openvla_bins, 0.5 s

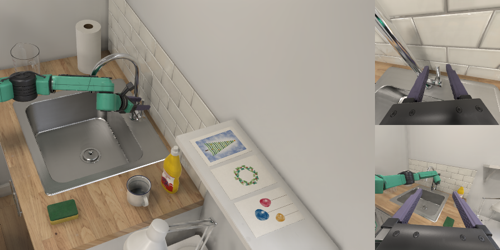R -600 74 1219, 62 -43 66, 77 49 -41, 80. L -182 -88 1795, 50 -2 87, 70 60 -39, 44. Camera 2261, 13 -70 -70

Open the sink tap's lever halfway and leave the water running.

128 128 128 128 128 128 255 128 128 128 128 128 128 39
